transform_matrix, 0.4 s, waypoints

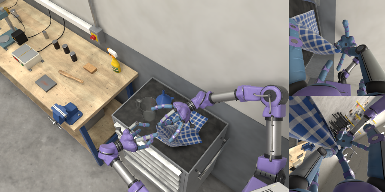R 642 -241 279, 47 83 -29, 13 26 96, 0, tips 0 -10 179, 116 0 177, 2 8 181, -115 0 177. L 678 -167 264, -39 -92 -10, 68 -36 64, 49, tips 0 34 179, 144 0 159, 0 -34 179, -146 0 157. Camera 166 390 1640, 40 -43 -81, -80 -60 -7
right matrix: -0.873 0.132 0.470 0.642 0.488 0.260 0.833 -0.241 -0.012 0.957 -0.291 0.279; gripper: 0.000; thumb: 0.000 -0.010 0.179; index: 0.116 0.000 0.177; middle: 0.002 0.008 0.181; ring: -0.115 0.000 0.177
left matrix: 0.620 0.680 -0.391 0.678 -0.184 -0.358 -0.915 -0.167 -0.763 0.639 -0.096 0.264; gripper: 0.049; thumb: 0.000 0.034 0.179; index: 0.144 0.000 0.159; middle: 0.000 -0.034 0.179; ring: -0.146 0.000 0.157

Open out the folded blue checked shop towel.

right matrix: -0.873 0.132 0.470 0.642 0.488 0.259 0.833 -0.241 -0.012 0.957 -0.291 0.279; thumb: 0.000 0.003 0.171; middle: 0.000 -0.014 0.167
left matrix: 0.235 0.887 -0.398 0.667 -0.042 -0.400 -0.915 -0.167 -0.971 0.232 -0.056 0.247; index: 0.146 0.000 0.157; middle: 0.000 -0.035 0.179
